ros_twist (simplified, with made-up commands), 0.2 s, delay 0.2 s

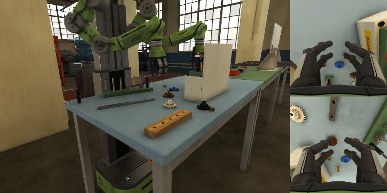R 321 6 995, 0 5 -100, -99 11 1, 30, tips 18 -23 147, 18 23 146, -18 22 147, -18 -23 147. L 364 397 1005, 0 0 -100, 92 -38 0, 30, tips 18 23 147, 18 -23 147, -18 -23 147, -18 23 147. Base. Camera 903 -686 1118, -68 68 -27, 71 70 -3

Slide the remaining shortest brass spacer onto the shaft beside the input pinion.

right_twist: {linear: {x: 0.162, y: -0.083, z: -0.025}, angular: {x: -0.03, y: 0.00, z: 0.68}}
right_gripper: {position: 0.028}
right_thumb: {thumb_x: 0.000, thumb_y: 0.005, thumb_z: 0.000}
right_index: {index_x: 0.000, index_y: 0.000, index_z: 0.000}
right_middle: {middle_x: 0.000, middle_y: 0.000, middle_z: 0.000}
right_ring: {ring_x: 0.000, ring_y: 0.000, ring_z: 0.000}
left_twist: {linear: {x: 0.000, y: 0.000, z: 0.000}, angular: {x: 0.00, y: 0.00, z: 0.00}}
left_gripper: {position: 0.030}
left_thumb: {thumb_x: 0.000, thumb_y: 0.000, thumb_z: 0.000}
left_index: {index_x: 0.000, index_y: 0.000, index_z: 0.000}
left_middle: {middle_x: 0.000, middle_y: 0.000, middle_z: 0.000}
left_ring: {ring_x: 0.000, ring_y: 0.000, ring_z: 0.000}
cmd_vel: {linear: {x: 0.000, y: 0.000}, angular: {z: 0.00}}
